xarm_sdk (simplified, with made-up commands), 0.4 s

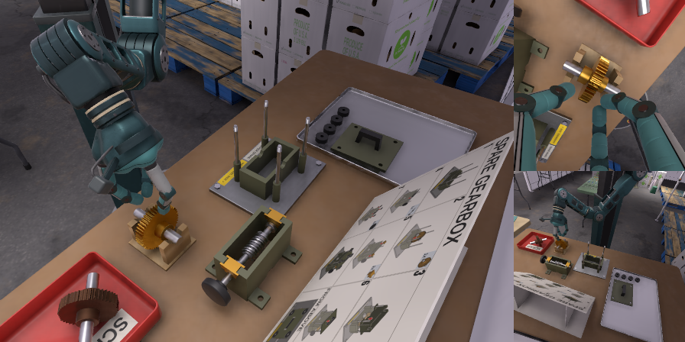R 14 -475 126, 0 0 -100, -69 72 0, 25, tips 0 -43 153, 9 5 152, -8 5 152. Base. Camera 120 -893 571, 14 69 -70, 98 -19 1
arm.set_servo_cartesian([14.3, -474.9, 126.1, 179.9, -0.1, -136.3])
arm.set_gripper_position(144)
arm.move_thumb(0.0, -42.7, 152.7)
arm.move_index(9.3, 5.4, 152.4)
arm.move_middle(-7.8, 4.5, 152.0)
base.move(0.0, 0.0, 0.0)

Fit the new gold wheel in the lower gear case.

arm.set_servo_cartesian([14.2, -475.1, 118.4, 179.8, -0.1, -136.3])
arm.set_gripper_position(147)
arm.move_thumb(0.0, -42.6, 152.7)
arm.move_index(8.5, 4.5, 152.9)
arm.move_middle(-9.3, 5.2, 152.5)
